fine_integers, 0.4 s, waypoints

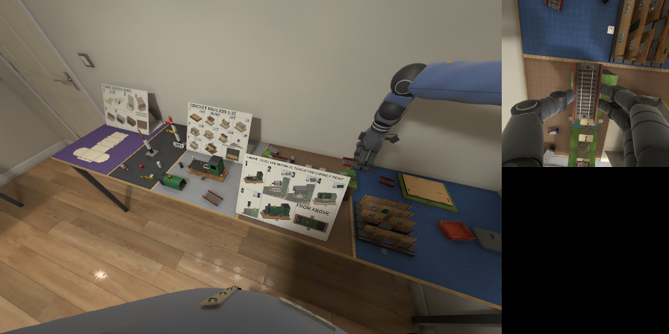R 758 -359 201, 1 0 -100, -100 9 -1, 38, tips 0 -30 176, 15 31 178, -15 31 178. Base. Camera 134 9 750, 66 14 -73, 20 -98 -1
75762,-35915,20071,-21157,23210,-111,3827,0,-2970,17599,1517,3113,17776,-1517,3100,17779,0,0,0

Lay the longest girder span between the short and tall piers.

76493,-20572,19266,-20904,23419,22,2333,0,-1118,16998,1517,1660,17375,-1517,1646,17378,-5,20,1
